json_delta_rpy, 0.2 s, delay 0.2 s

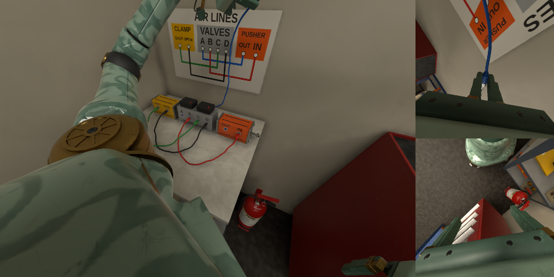R 389 -134 66, 0 0 -100, 0 100 0, 110. L 538 488 469, 95 -11 -30, 29 66 69, 12. Base. Head 59 45. Camera 128 70 468, 37 61 -70, 85 -52 0

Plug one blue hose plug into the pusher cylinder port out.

{"left": {"position": {"x": -30.7, "y": 36.7, "z": 10.4}, "rotation": {"roll": 5.5, "pitch": -6.8, "yaw": -2.7}, "grip": 0.00}}
